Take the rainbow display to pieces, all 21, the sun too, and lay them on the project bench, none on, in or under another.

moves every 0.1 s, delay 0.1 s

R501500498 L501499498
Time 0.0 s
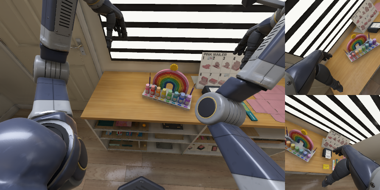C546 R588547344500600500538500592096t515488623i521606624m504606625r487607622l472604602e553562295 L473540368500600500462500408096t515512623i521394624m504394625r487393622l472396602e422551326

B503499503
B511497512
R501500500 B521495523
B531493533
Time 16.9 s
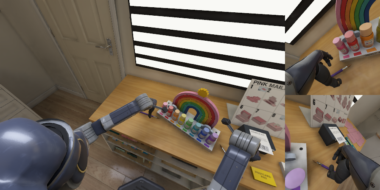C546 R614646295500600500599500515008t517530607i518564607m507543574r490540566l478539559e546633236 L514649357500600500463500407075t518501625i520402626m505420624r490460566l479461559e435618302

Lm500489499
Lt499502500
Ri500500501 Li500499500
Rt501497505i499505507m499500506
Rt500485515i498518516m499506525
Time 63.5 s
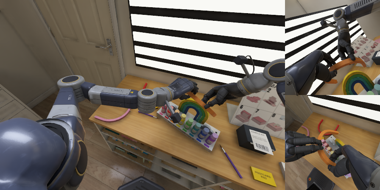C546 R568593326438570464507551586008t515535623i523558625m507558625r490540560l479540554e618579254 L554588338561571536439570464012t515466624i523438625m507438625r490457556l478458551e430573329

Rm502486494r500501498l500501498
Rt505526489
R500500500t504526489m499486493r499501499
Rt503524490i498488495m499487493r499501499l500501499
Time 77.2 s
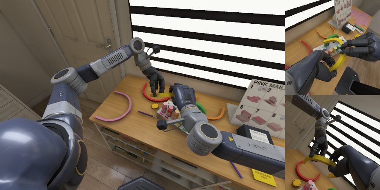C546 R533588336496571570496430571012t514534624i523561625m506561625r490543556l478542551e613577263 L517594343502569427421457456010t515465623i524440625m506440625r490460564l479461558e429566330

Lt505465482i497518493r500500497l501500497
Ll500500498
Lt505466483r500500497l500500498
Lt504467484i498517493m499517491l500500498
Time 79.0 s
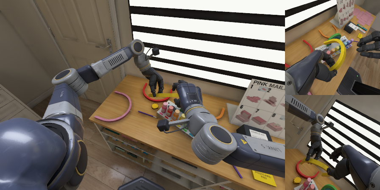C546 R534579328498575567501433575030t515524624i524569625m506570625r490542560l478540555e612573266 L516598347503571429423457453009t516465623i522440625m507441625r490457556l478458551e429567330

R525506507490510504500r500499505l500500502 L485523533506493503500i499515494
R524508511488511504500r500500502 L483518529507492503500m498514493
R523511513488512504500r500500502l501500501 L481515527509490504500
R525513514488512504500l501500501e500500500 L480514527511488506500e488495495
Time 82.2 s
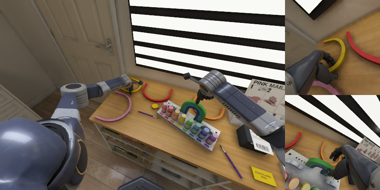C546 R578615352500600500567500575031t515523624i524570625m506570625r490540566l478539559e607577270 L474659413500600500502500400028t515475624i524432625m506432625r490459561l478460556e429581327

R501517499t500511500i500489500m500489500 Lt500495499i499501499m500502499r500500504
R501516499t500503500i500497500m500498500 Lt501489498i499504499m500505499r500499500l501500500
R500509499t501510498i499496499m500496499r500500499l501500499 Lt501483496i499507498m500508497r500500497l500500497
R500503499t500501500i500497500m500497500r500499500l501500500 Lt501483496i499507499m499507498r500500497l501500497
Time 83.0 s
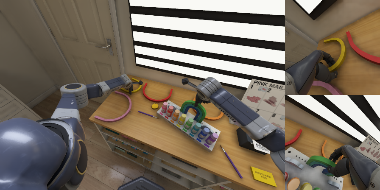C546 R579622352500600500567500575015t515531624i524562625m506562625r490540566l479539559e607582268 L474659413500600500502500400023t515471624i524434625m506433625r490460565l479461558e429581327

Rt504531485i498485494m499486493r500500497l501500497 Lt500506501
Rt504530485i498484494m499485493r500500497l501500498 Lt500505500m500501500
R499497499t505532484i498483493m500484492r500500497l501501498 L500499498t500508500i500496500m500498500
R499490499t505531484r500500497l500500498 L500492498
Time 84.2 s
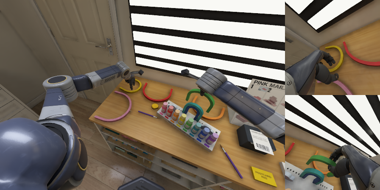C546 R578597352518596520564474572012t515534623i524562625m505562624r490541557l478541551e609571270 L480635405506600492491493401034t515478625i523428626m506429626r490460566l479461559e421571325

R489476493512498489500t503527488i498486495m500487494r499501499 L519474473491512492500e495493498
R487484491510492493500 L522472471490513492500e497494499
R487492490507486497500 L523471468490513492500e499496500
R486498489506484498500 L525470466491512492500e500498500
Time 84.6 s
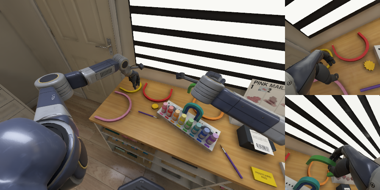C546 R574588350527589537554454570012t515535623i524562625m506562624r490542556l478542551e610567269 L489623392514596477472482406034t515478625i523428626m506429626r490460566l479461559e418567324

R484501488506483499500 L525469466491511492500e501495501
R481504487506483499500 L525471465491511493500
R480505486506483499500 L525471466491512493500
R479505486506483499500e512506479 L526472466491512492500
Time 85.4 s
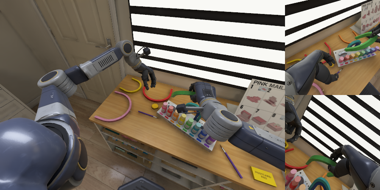C546 R556591340505579561513439579012t515535623i524562625m506562624r489542556l478542551e620573253 L511599363521582447436470429034t515478625i523428626m506429626r490460566l479461559e420566326

R480506487506483499500t503526489m500488494r500501500e507510477 L520483472493509494500
R480505487506483499500 L520487467495507495500
R480505487505483499500 L520493463495506496500
R482505488505484499500 L515502470496505497500
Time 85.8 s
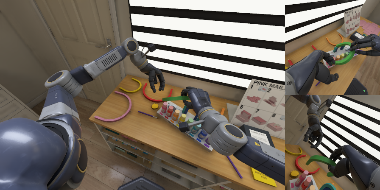C546 R547594335490574567492433573012t515535623i524562625m507562624r490543556l478542551e623578244 L519592350520574436425470441034t515478625i523428626m506429626r490460566l479461559e424568328

R485504491504487499500 L508510481497504497500e501510499
R491503495502493500500 L502509491498502498500
R497500498501498500500
hold
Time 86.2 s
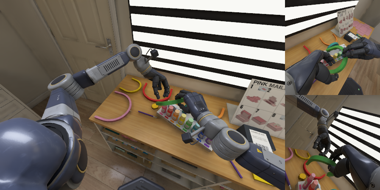C546 R541595332480571568481429568012t515534623i524561625m507562624r490543556l478542551e624581238 L523595343520571432421470446034t515478625i523428626m506429626r490460566l479461559e425571327

hold
L502506493499500500500
R500500499 L504512488499501500500t500495500i500505500m500505500
L504515485499501499500t500487500i500513500m500513500
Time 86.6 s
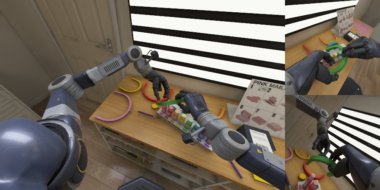C546 R541595332481571568480429568012t515534623i524561625m507562624r490543556l478542551e624581238 L523597341519570432421470447034t515478625i523428626m506429626r490460566l479461559e425572327

L503514486499501499500t500487500i500514500m500513500
Rt504525489i498487495 L502509491t501494499i500504499m500503499r500500499
Lt502485494i499507497m500506496r500500497l500500498
Lt502481492i499508496m499507495
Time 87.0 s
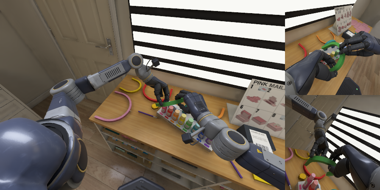C546 R541595332481571568480429568012t515535623i524561625m507562624r490543556l478542551e624581238 L525602337519569431420470448013t515467625i523439626m506439625r490460566l479461559e424576326

Lt503476489i498512495m499511494r500500497l501500497
Rt505526488i497487495m498487494 Lt504467484i497517493m499516492r500500497
Lt505466483i497517493l501499498
Lt505466483i498518493m499517492r499500497l500500498
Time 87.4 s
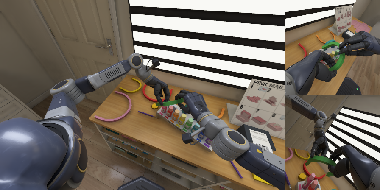C546 R541595332481571568480429568012t515535623i524561625m506562624r490543556l478542551e624581238 L525602337519569431420470448009t515465623i523440625m507440624r491460562l479461556e424577326

Ll500500498
Rt505527487i498486494m500486493 Lr500500497l500500498
hold
Lt504469485i496516493m497515493r500499498l500499498
Rt505529486i498485494m498485492 Lt504470486i496515494m497514493
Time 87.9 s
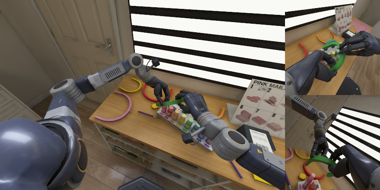C546 R541595332481571568480429568012t515535623i523562624m507562624r490543556l478542551e624581238 L525602337519569431420470448009t515465623i525441625m508441624r490460558l479460553e424576326

Rt504523491i498488496m498488495 Lt503472487i496514494r500499498
R500499499t501508498i499496499m500496499 Lm500513494r500499499l500499499
R500498498t500499500i500501500m501501500
Rt500498500i500502500m501502500 Lt505471487i498515494m500514493r499499499
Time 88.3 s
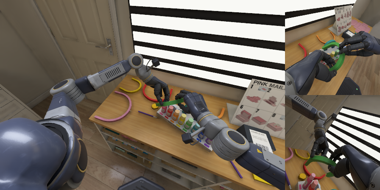C546 R541595332481571568480429568013t515534623i523562625m506562625r490543556l478542551e624581238 L525602337519569431420470448009t514465623i523440625m506440624r490459557l478459552e424576326

R500497498t500497500i500503500m501503500
R501493493t500497500i500504500m501504500
R503487487500501500500t500494500i500505500m500504500r500499502l500499502 L499500500
R505480481497504501500t500493501m499504500r501497504l500499503e506472497 L495504504500499501500
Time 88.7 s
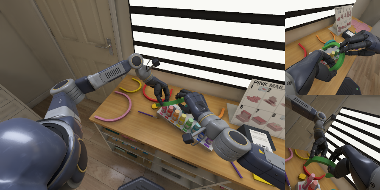C546 R542594331481571568480429568020t515530623i523565625m508566625r490543556l478542551e624580237 L525602337519569431420470448009t515465623i523440625m507440624r490458556l478458551e424577326

R506477480493508502500r500498506l501498506 L489508510502497502500t503472487r500499500
R512486489491511502500i500502501r500499503l501499504 L477510517505494504500e485497493
R518497502490511502500r500500502l500500503 L466510522507490506500e477493489
R519504510489512503500r500500502l500500502 L461511522509488507500e472492485
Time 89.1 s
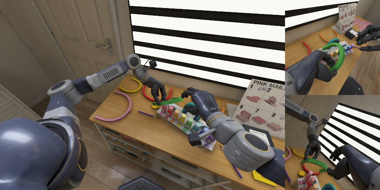C546 R546587325486576563490435575031t515524624i523569625m507570625r490540562l478540556e626567237 L520605342520572434424469443009t515465623i523440625m507440624r490457556l478458551e421576325

R517507513489514503500 L463512517509488508500e473492484
R517509515488515503500r500500502 L471513504509487508500
R519510517488515503500r500500502l501500501 L479513490510487508500
R521513519488514502500r500500502e492490521 L489513475510487509500
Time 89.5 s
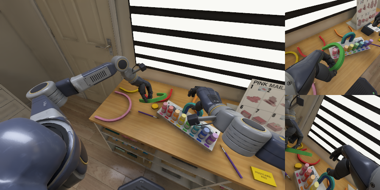C546 R554590330494586551509449586032t515523624i523570626m507570625r490540564l478540558e625560244 L505611349522582448440469426009t515465623i523440625m507440624r490457556l478458551e410573317

R522514520488514502500e491491521 L497512465510487509500
R523515521489515503500l500499501e493495519 L504514457509488508500
R523515521489515503500e492498519 L508516453509488508500
R521516520488514503500e489497521 L513518454509487508500
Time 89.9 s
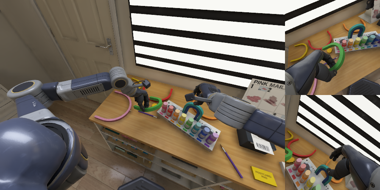C546 R564596339500593536529466589032t515523624i523570626m507570625r490540566l479539559e622557252 L502618336519591464459474412009t515464623i523440625m507440624r490457556l478458551e404568313

R519516518488514503500 L518521458509487508500
R518513517489514503500 L524524464510487508500
R516514516489514502500 L529529469510486508500
R516522515490512502500 L533532475509486508500
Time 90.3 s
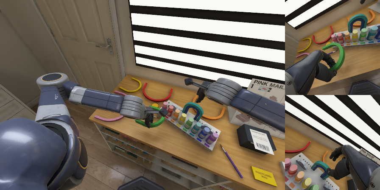C546 R572603347502598518549484585032t515523624i523570626m507570625r490540566l479539560e617556261 L510627319513597481479483404009t515464623i523440625m507440624r490457556l478458551e423569327

R516529514492510502500e489510517 L535534480509487508500
R511529508493509502500 L533533483509489507500
R503523503494508501500 L529532485508490506500
R499513500496505500500 L517531490505494504500
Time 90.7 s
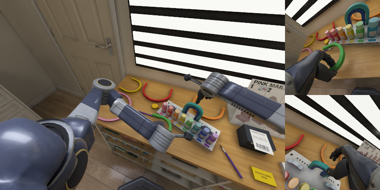C546 R578615352500600504563497578032t515523624i523570626m507570625r490540566l479539560e611560268 L523642310504600495500495400009t515464623i523440625m507440624r490457556l478458551e460582332

L505531496t503473488e512513492
L499527499e500508496
L499521499t502479492i499511496m499510495e499507497
L499512499t501493498i500504499m499504499
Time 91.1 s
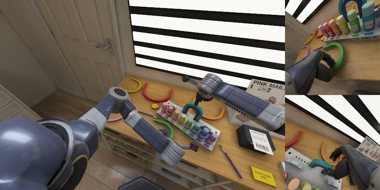C546 R578619353500600500566500575032t515523624i523570626m507570625r490540566l479539560e609562270 L528656308500600500505500400009t515465623i523440625m507440624r490457556l478458551e470589328

R500499499 L500504500t500501500i500499500m500499500
Lt500502500i499498500m500497501
Lt500502500i499496500m501496500
L499500499t500503500i500496500m500496500
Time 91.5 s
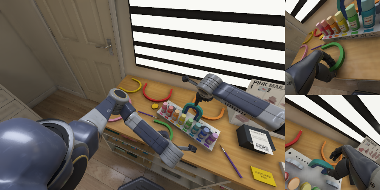C546 R578619353500600500566500575032t515523624i523570626m507570625r490540566l479539560e610562270 L528659309500600500505500400013t515467624i523439625m507439625r490457556l478458551e470590328

Lt501506500i501493500m500496500r500501502l501502502
Lt501507500i501493500m499497500r500502506l501503503
Lt501507501i501494501r500501504l500502505
Lt500505501i501496501
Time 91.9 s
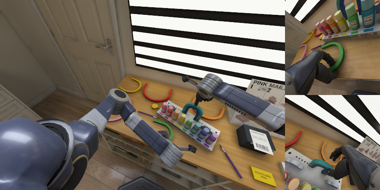C546 R578619353500600500566500575032t515523624i523570626m507570625r490540566l479539560e609562270 L528659308500600500505500400024t515472624i523433625m507434625r490459559l479460553e470591328

Lt500501501i501499501r500501505l500500505
R499499500 Lt500495500i500501500m500501500
Lt500489498i499504499m500504499r500500501l501499500
Lt501486497i499506499m500505499r500500497l501499497
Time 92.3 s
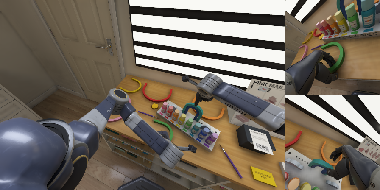C546 R578619353500600500566500575032t515523624i523570626m507570625r490540566l479539560e609562270 L528659308500600500505500400028t515475625i524430626m506433625r490460565l478461559e470591328

R499499499 Lt500492498m500503499
R499503498 Lt499507501i501499500m500496501r500500502l500500502
R499510498 Lt499511502i501497501m500495502r500500502l500500502
R499516498500501500500t500508500i500491499m500492500 Lr500500502
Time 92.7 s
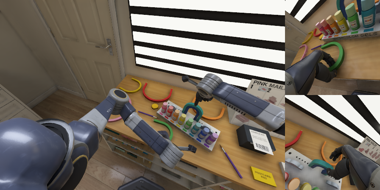C546 R578619353500600500566500575032t515523624i523570626m507570625r490540566l479539560e609562270 L528659308500600500505500400016t516466623i523435625m506436624r490460563l479460557e470591328

R500517499t501503500i500497500m500499500 Lt500504501r500500502l500500501
R500513499t502516496i499492498m499493498r500500498l500501498 Li500499500m500499500
Rt500503500i500496500m500495500r500500501l501500500 Li500499500
R499501499m500497501r500500501 Lm500499500l501501501
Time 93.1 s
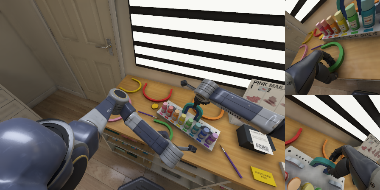C546 R578626352500600500567500574020t516530623i523565625m506566625r490540565l479539559e609566270 L528659308500600500505500400027t515475625i524433625m506433625r490460566l478460559e470590328

Rt500502500i500499500m500499500r500500501l500500501
Rt502520493i499494497m499493496r500500498l500500498
Rt504533484i498487494m499486492r500500497 Lt500499500
Rt504533483i498484493m499485492r500500497l501500497
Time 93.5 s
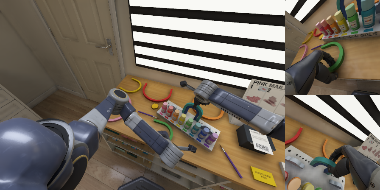C546 R578626352500600500567500574014t516533623i523562625m506562625r490540566l479539559e609567270 L528659308500600500505500400027t515475625i524432625m506432625r490460566l479461560e470590328

Rt504533483i497482493m499483492r500500497
Rt504532484r500500497l501501497 Lt501499500
Rr500500497 L500496500t501502500i500498500m500497500
Rr500500497l500500498 L500488500t501503500
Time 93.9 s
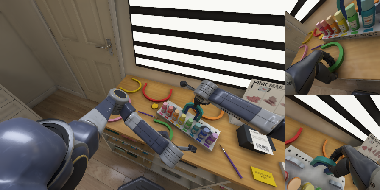C546 R578626352500600500567500574011t515536623i522562624m505562624r490540562l479539556e609567270 L528658308500600500505500400027t515475625i524432625m506432625r490460566l479461560e470590328

Rr500501497l500500498 L497479500499502499500t500503500i500497500m500497500
L492473502498505497500e482483510
R499494499 L486470506496509496500e467476513
R499486499t505531485i499483494m501484493r499501498l500501498e500491501 L481468509494513495500e450471513
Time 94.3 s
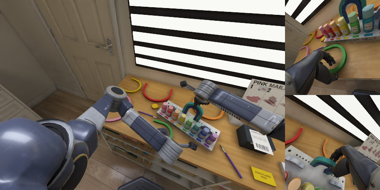C546 R578626352500600500567500574012t515535623i522562624m504562624r490541558l479540553e609567270 L527651309502600498501498400033t515478625i524429626m506429625r490460566l479461560e466586330

R499477499502500499500e501487500 L479466515494514494500e439468508
R498471498504500496500e501485500 L482464521494514494500e434466501
R498469497508500493500t504530486m500485493r500502499l500501499e501484500 L487468523494514494500e437469493
R498468497511500490500t504528486i498484494 L492474522494514494500e444475488
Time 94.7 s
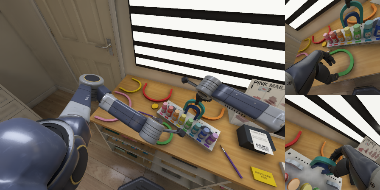C546 R578617352503600503567496574012t516535623i523562625m506562624r490541556l478541551e610561270 L519636315509599488481490402034t515478625i524429626m506429625r490460566l479461560e442573333

R497470496513500488500t503528487m499486494 L496479521493514494500e453482485
R496472496514500487500t503527487i498485494m499487494 L497480522493515493500e460486482
R493475495513499488500t503527488i499485495 L497479523493515493500
R489480492512497489500 L498478525494515493500
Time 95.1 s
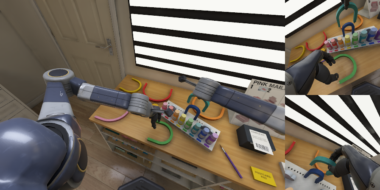C546 R577605352519596522564471571012t516535623i523562625m506562625r490543556l478542551e610555270 L517626324514596476459483410034t515478625i524429626m506429625r490460566l479461560e421564326

R485487489511493492500 L499477527494516493500
R482493488509488495500t503526488 L500476530493516493500
R479498486508484497500t503525489i497486495m498488495 L501476529493516493500
R476502484507483497500i497487495e509501489 L501478527494516493500
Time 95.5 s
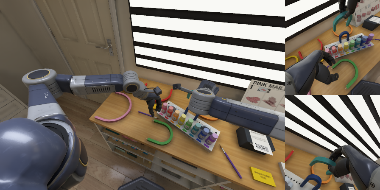C546 R572599349526588540552452571012t516535623i524562625m507562625r490543556l478542551e611553269 L516617336517591463438481424034t515478625i524429626m506429625r490460566l479461560e413562321

R474504483507483497500t503524489e506501492 L501480525494516493500
R473505483507483497500e507504492 L502482522493516493500
R473506483507483498500e506505493 L503483519493516493500
R474506483506483498500t503526488i498485494m500487494 L504486516493516493500
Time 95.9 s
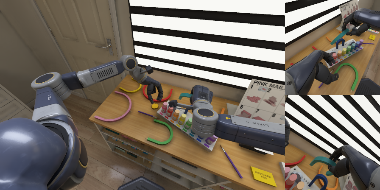C546 R560599342518581555530442576012t516535623i523562625m506562625r490543556l478542551e614553265 L517607348516585450420482443034t515478625i524429626m506429625r490460566l479461560e417567324

R474506483507482497500 L506486516494516493500
R474506483507482497500 L509487515494515493500
R475505484506484498500e503505496 L514493506494515494500
R479504487505487499500t503527487i498484494e501504498 L520503491494515494500
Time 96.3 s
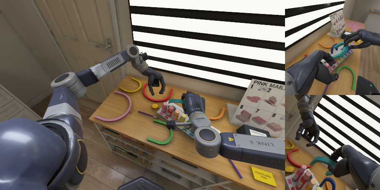C546 R548601336505575566508434574012t516535623i523562625m506562625r490543556l478542551e616556262 L519600355512578439407487465034t515478625i524429626m506429625r490460566l479461560e429571329

R486503491504491499500e502503498 L521509483494514494500
R494501495 L518510482495511495500
L512507487497507497500
R499499499500499500500 L505503494
